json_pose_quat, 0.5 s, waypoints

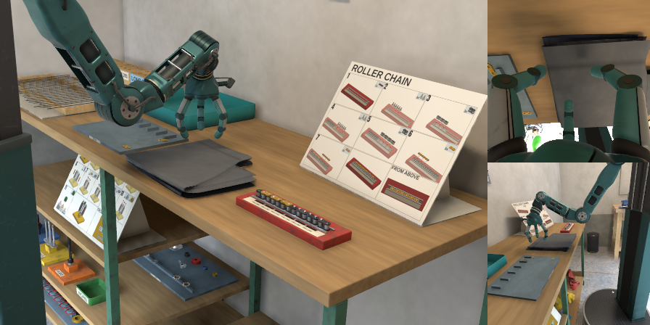R 537 -89 70, -1 -1 -100, -83 -56 1, 79, tips 0 -48 153, 41 24 153, -42 24 153. Base. Camera -835 -966 551, 83 45 -33, 49 -87 3
{"arm": {"position": [0.537, -0.089, 0.070], "rotation": [0.004, 0.885, -0.466, -0.002], "gripper": 0.079, "thumb": [0.000, -0.048, 0.153], "index": [0.041, 0.024, 0.153], "middle": [-0.042, 0.024, 0.153]}, "base": [0.000, 0.000, 0.000]}

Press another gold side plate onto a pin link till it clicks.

{"arm": {"position": [0.588, 0.029, 0.064], "rotation": [-0.020, 0.974, -0.222, 0.038]}}
